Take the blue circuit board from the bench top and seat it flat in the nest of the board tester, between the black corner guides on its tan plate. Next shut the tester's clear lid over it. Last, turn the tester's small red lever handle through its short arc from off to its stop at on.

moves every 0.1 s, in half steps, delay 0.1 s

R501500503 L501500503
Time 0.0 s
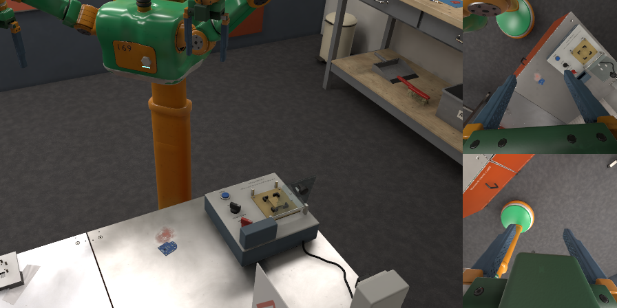C538 R356648528500600500405500531080e350612573 L486635520500600500595500469080e517600551

L502500501500498500500
L505500498498492504500
L510502491498480510500
L515506485499468519500
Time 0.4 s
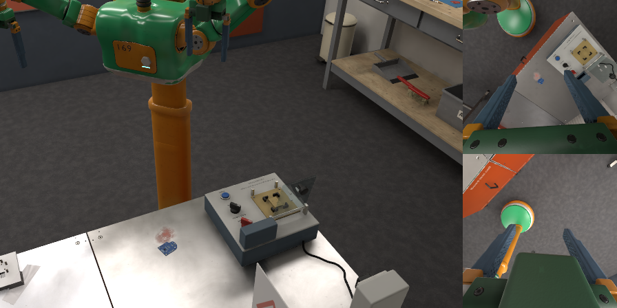C538 R356648528500600500405500531080e350612573 L486635520498600499596502473080e518600551

L523508477500456526500
L527514470503444529500
L530522463508436534500e534544501
L533532457514428538500e534554497
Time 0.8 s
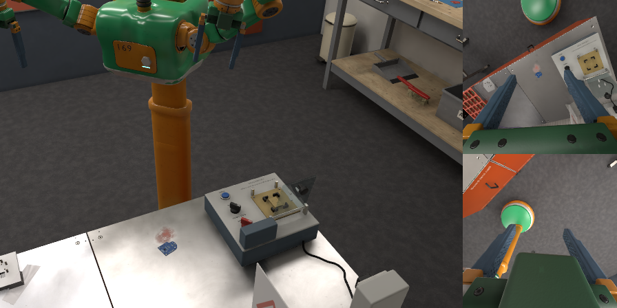C538 R356648528500600500405500531080e350612573 L491637514478597497597523509080e524607551

L531544452522422541500
L524558447531422541500
L512570444542422539500e521576470
L496584442551426534500e511580457
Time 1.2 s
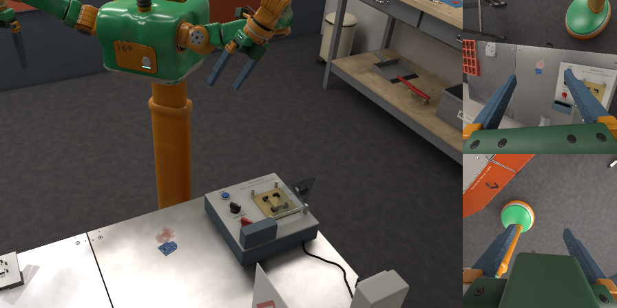C538 R356648528500600500405500531080e350612573 L497648502449586495565542564080e531621549

L476594443558432528500e501578446
L456600445563440520500e485572437
Re501498498 L434598449566446508500e471562430
L421596455565452494500e458548424
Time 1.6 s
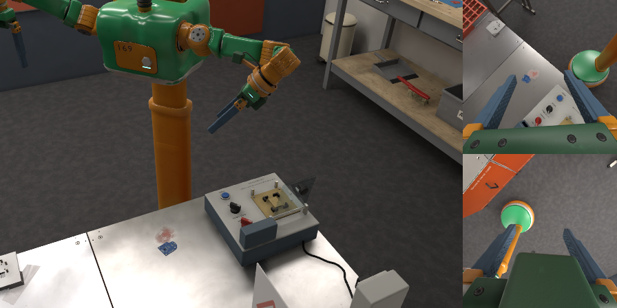C538 R356648528500600500405500531080e350612573 L490669490434575505519510598080e531639537

L415588461560460481500e446530426
L414580467551464471500e438514429
L423568471542464461500e433500436
L435556473530466454500e430492443
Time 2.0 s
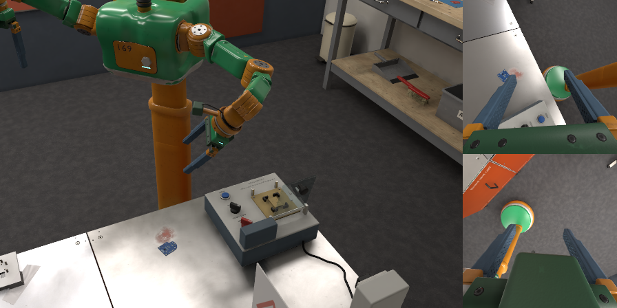C538 R356648528500600500405500531080e350612573 L472687481442579521488467594080e519646521

L449542471516468450500e431480452
L467530465503468450500e434472460
L482518460495468450500e439468469
L491506459488470456500e442464478
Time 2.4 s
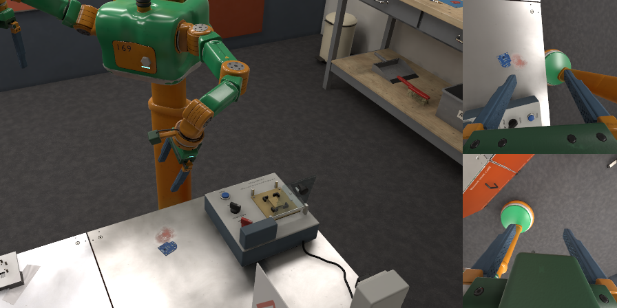C538 R356648528500600500405500531080e350612573 L463696474470593520454467583080e504642510

L500494459484474461500e450468486
L505488461481476468500e459470490
L505486467482482475500
L505488476485486483500
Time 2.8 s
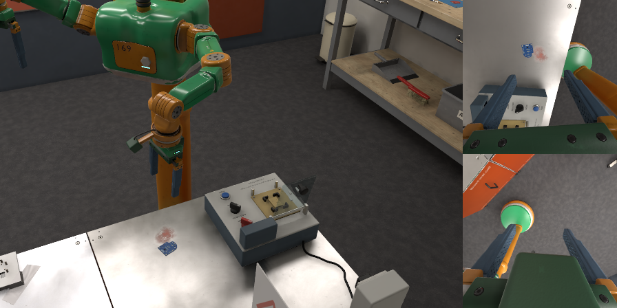C538 R356648528500600500405500531080e350612573 L462695465494600506434491574080e493635506

L503492488491492490500
L503496497495498496500
hold
L501500503
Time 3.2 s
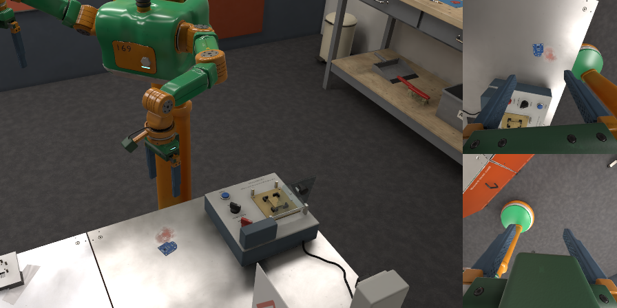C538 R356648528500600500405500531080e350612573 L463693463500600500430500571080e490633506

hold
hold
R501506503e502506496 L501506503e496506498
R501518503e502520496 L501518503e496518498
R501532503e502534496 L501532503e496532498
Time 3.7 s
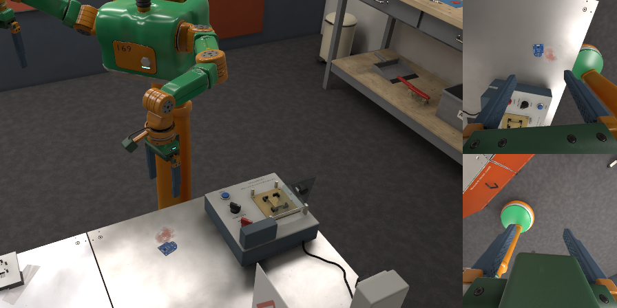C538 R356648528500600500405500531080e350612573 L463694462500600500430500571080e490634506

R501544503e499542497 L500544504e498542499
R501552503e498546499 L500550504e498546499
R501550503e498546499 L501548503e496546498
R501542503e501542498 L501542503e496544498
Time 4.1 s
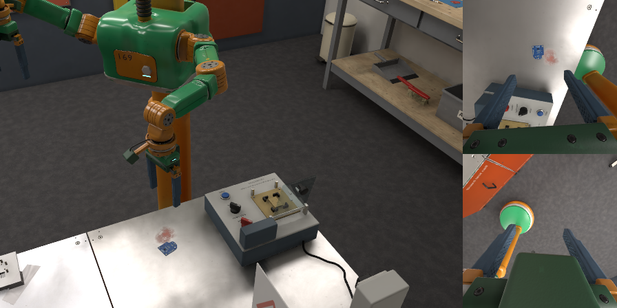C538 R356658528500600500405500531080e349621574 L463703463500600500430500571080e490642506

R501538503e502540496 L501540503e496542498
R501538503e502540496 L503538503e498542499
R501540503e502540496 L501538503e496540498
R501540503e502540496 L501540503e496540498
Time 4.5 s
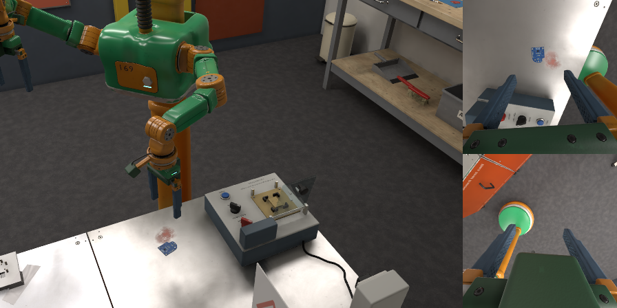C538 R356667528500600500405500531080e349630574 L463712462500600500430500571080e490651506

R501540503e502540496 L501540503e496542498
R501540503e502540496 L500540504e498542499
R502538501e502540496 L500538504e496540498
R502532501e504536495 L501532503e496536500
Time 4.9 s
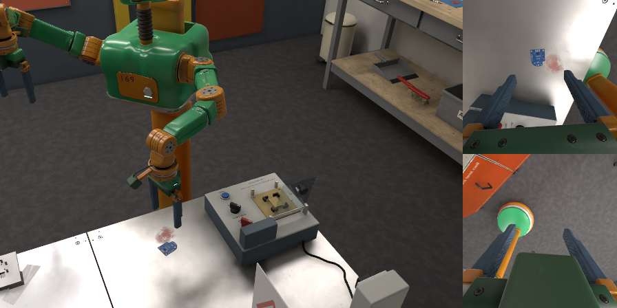C538 R356676528500600500405500531080e349639574 L463721463500600500430500571080e490660506

R501520503e507528494 L501520503e496530500
L501506503
hold
hold
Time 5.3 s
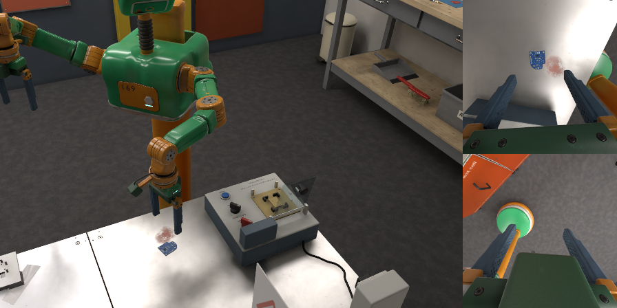C538 R356680528500600500405500531080e350644573 L463726462500600500430500571080e490666506

hold
hold
L501508503
L499514502500500500492
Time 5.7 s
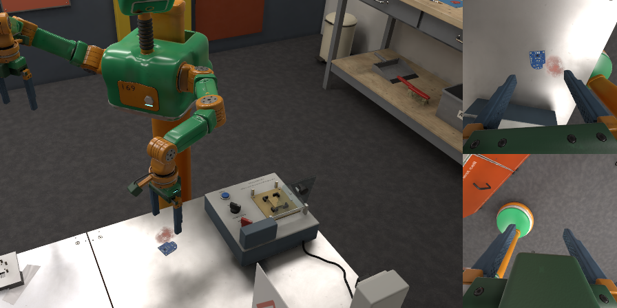C538 R356680528500600500405500531080e350644573 L463726462500600500430500571080e490666506

L500522500
L501530498500500500493
L501536498
L503540499497502501492
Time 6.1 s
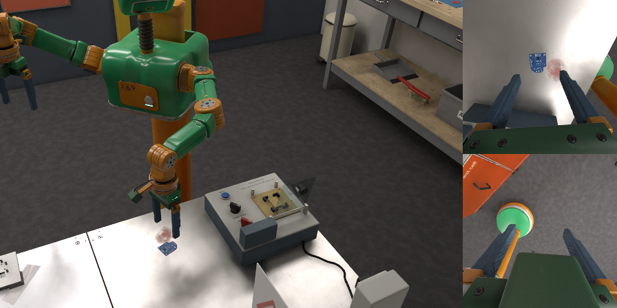C538 R356680528500600500405500531080e350644573 L463732462500600501430500571065e489668506

L503542499
L502542501500502500495
L500538500500502500500
L500532500
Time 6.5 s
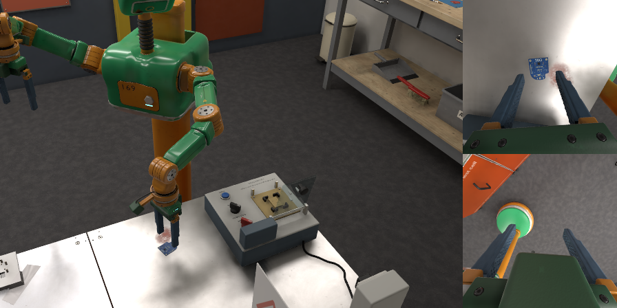C538 R356680528500600500405500531080e350644573 L463741461500600501431500572052e488673505

L500522500
L500516500
hold
L501502503500502500497
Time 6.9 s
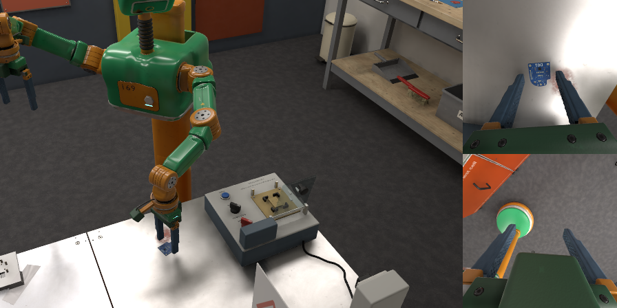C538 R356680528500600500405500531080e350644573 L463746461500600500431500572052e487676505

hold
hold
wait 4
L502498505
hold
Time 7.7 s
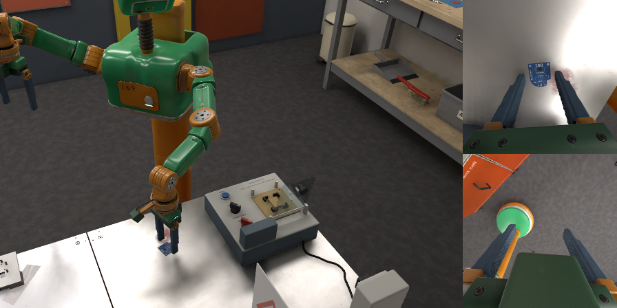C538 R356680528500600500405500531080e350644573 L463746461500600500432500573049e486676505

hold
L500500504
hold
hold
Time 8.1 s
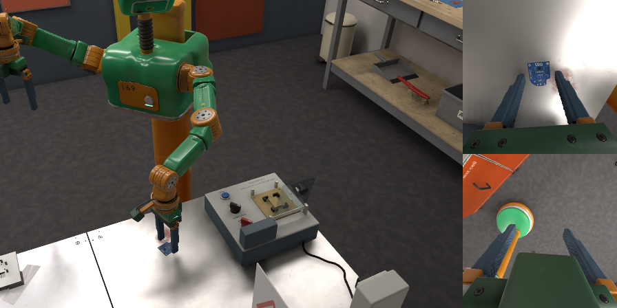C538 R356680528500600500405500531080e350644573 L463746461500600500432500573049e487676505

L501502503
L503504503
L503506503
L500510504
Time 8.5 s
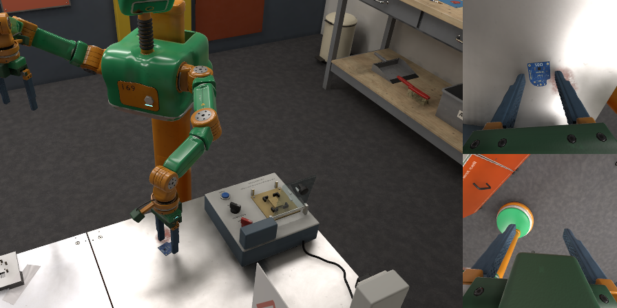C538 R356680528500600500405500531080e350644573 L463746461500600500432500573049e487676505

L500512504
L503512503
L503510503
L501508503
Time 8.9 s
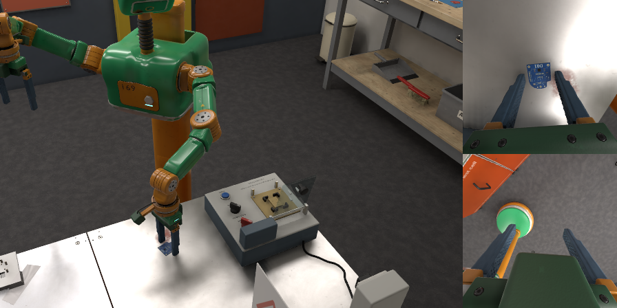C538 R356680528500600500405500531080e350644573 L463748461500600500432500573049e487677505

hold
hold
L503506503500500500497
hold
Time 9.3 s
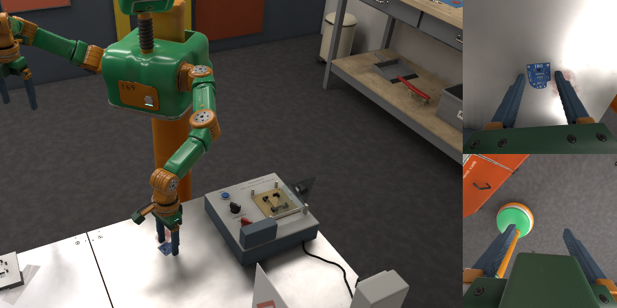C538 R356680528500600500405500531080e350644573 L463748461500600500432500573049e486677505

L501504503500500500497
hold
hold
hold
L502502501500500500497
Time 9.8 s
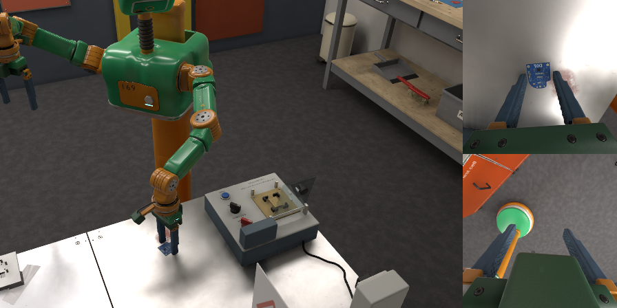C538 R356680528500600500405500531080e350644573 L463748461500600500432500573043e487677505

hold
L502502501500500500497
hold
L501504503500500500497
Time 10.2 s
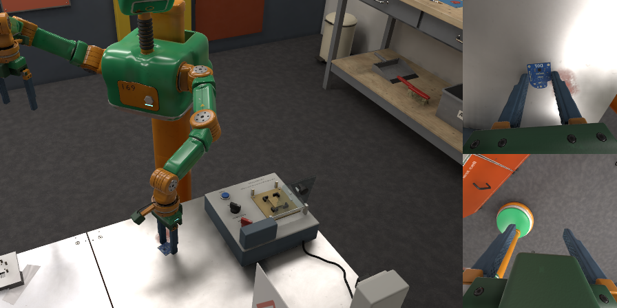C538 R356680528500600500405500531080e350644573 L463748461500600500432500573038e487677505

hold
L501504503500500500497
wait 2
L501500503
L502498501
L502492501499498502500
L502484505
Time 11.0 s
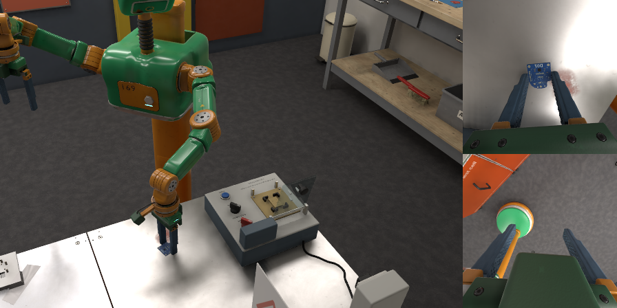C538 R356680528500600500405500531080e350644573 L463748461500600500432500573037e486677505

L502480505
L503478503
L501474503500502500500
L501470503500504500500
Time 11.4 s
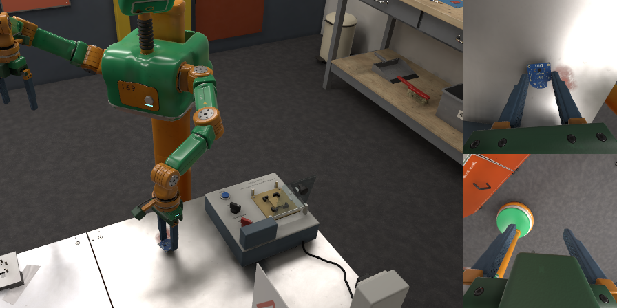C538 R356680528500600500405500531080e350644573 L463744461499600500431500573037e489675505

L502466505500508500500
L503464508500510500500
L508460508501512498500
L510458506500516500500
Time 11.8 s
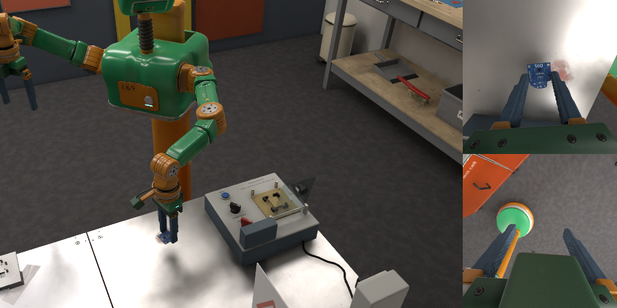C538 R356680528500600500405500531080e350644573 L464736462500600499436500577037e490671506

L512458507500518500500
L517456507501520498500
L520456510500522500500
L525458512502524501500
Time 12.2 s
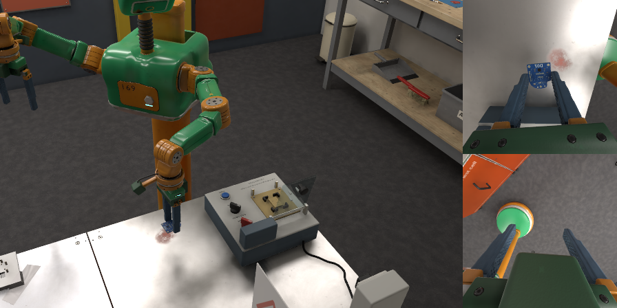C538 R356680528500600500405500531080e350644573 L467727462500600499448501585037e493667507

L531462515503526499500
L534466518501528498500
L542470519500530500500
L547476522500532500500
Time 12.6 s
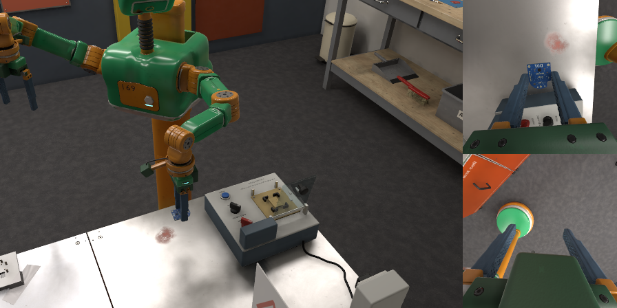C538 R356680528500600500405500531080e350644573 L473718465500600499466501594037e499663509

L552480521501532498500
L555482523501532498500
L557486524503534499500
L557490524503536499500
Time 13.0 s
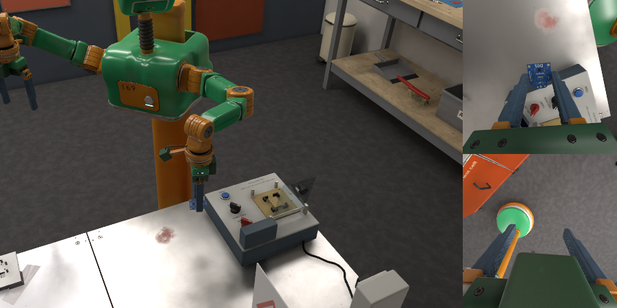C538 R356680528500600500405500531080e350644573 L485714470499600499490501599037e509662514

L555494523501536498500
L555496525501536498500
L555496523501536498500
L557498519501534498500
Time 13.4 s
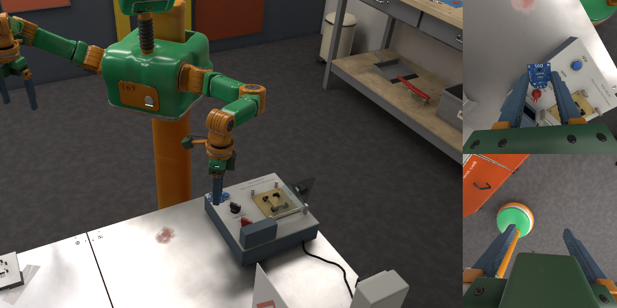C538 R356680528500600500405500531080e350644573 L497712474499600500518501598037e517663519

L556500521501534498500
L554500522501536498500
L551500523501536498500
L551500523501534498500
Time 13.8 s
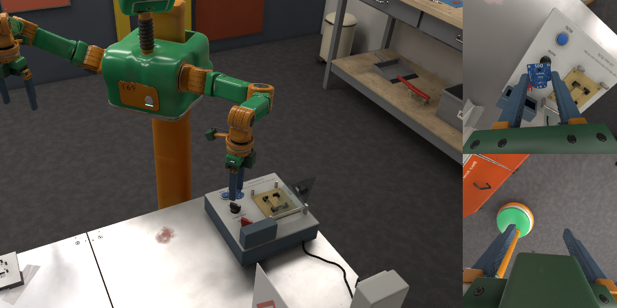C538 R356680528500600500405500531080e350644573 L509712478499600500543501590037e523665525

L552502521501532498500
L553506519501532498500
L548506520499530497500
L545504521499528497500
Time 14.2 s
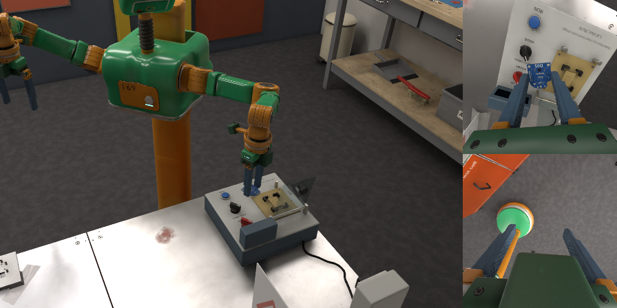C538 R356680528500600500405500531080e350644573 L520713482499600500564501577037e527668530

L542506519501528498500
L538508518501526498500
L534508516501524498500
L533506516501522498500
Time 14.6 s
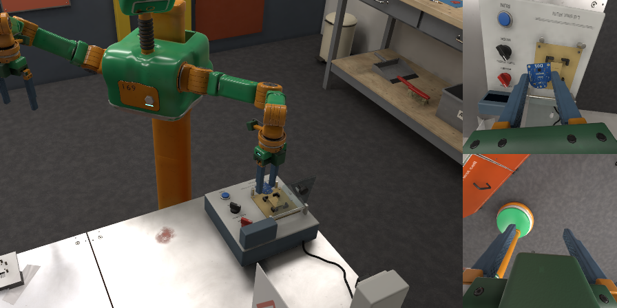C538 R356680528500600500405500531080e350644573 L529714486499600500578501562037e529669534

L530508512499520497500
L524512510499516497500
L520514508501514498500
L515514506500512500500
